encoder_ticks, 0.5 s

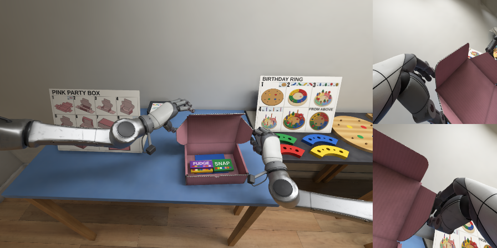R joints 27 67 -71 118 -60 -70 133, 590 -273 956, 87 11 -48, 49 -16 85, 5, tips 17 40 134, 25 61 135, 7 61 136, -11 61 132. L joints 68 60 -90 114 -47 -28 126, 611 11 1028, 50 -52 -70, -44 54 -72, 81, tips 11 -2 134, 25 -100 136, 7 -100 135, -11 -100 132. Torso joints 719. Base. Head 0 41. Camera 139 -1 1426, 75 0 -66, 0 -100 0
2352,2816,1241,3386,1361,1253,3557,5,17,40,134,25,61,135,7,61,136,-11,61,132,2822,2726,1022,3348,1511,1727,3476,81,11,-2,134,25,-100,136,7,-100,135,-11,-100,132,719,0,0,2048,2049,2519

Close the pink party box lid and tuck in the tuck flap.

2356,2797,1227,3401,1365,1225,3529,5,16,40,134,25,60,136,7,60,136,-11,61,132,2847,2693,981,3370,1553,1640,3411,81,11,-2,134,25,-100,136,7,-100,135,-11,-100,132,721,0,0,2048,2049,2519
